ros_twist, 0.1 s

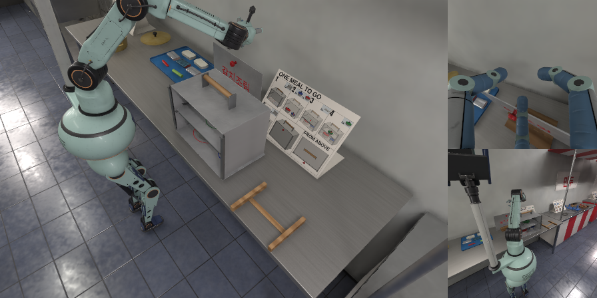R 629 -251 406, 77 54 -34, 21 -71 -67, 50, tips 0 -33 147, 28 17 147, -28 16 146. Base. Camera -165 -1133 938, 41 54 -73, 80 -59 1

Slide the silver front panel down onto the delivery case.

twist: {linear: {x: 0.010, y: 0.053, z: -0.043}, angular: {x: -0.52, y: -0.05, z: 0.45}}
gripper: {position: 0.050}
thumb: {thumb_x: 0.000, thumb_y: 0.000, thumb_z: 0.000}
index: {index_x: 0.000, index_y: 0.000, index_z: 0.000}
middle: {middle_x: 0.000, middle_y: 0.000, middle_z: 0.000}
cmd_vel: {linear: {x: 0.000, y: 0.000}, angular: {z: 0.00}}
